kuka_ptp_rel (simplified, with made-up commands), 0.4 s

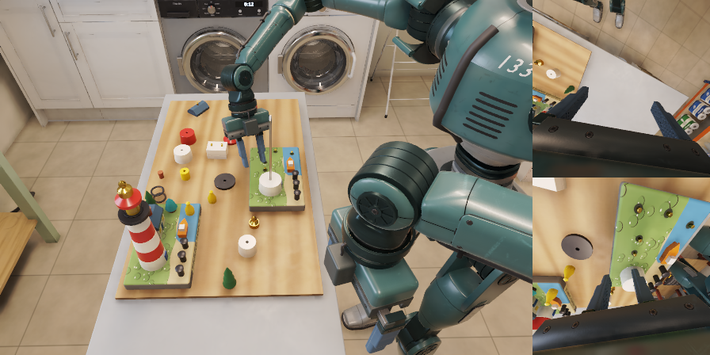R joints 84 61 -109 97 109 -57 -72, 434 -255 943, -6 40 -91, -99 -13 1, 36. L joints 124 53 -118 111 -71 84 -128, 420 240 1149, 0 0 -100, 0 100 0, 110. Torso joints 504. Base. Camera 582 422 1595, -18 -67 -72, -96 27 -1

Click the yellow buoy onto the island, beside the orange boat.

R: PTP_REL {A1 1.25, A2 -18.25, A3 -0.46, A4 -19.84, A5 -3.82, A6 -5.72, A7 3.86}
L: PTP_REL {A1 -0.19, A2 0.03, A3 -0.11, A4 0.14, A5 -0.22, A6 -0.24, A7 0.09}
SET_torso({t1 2.1})
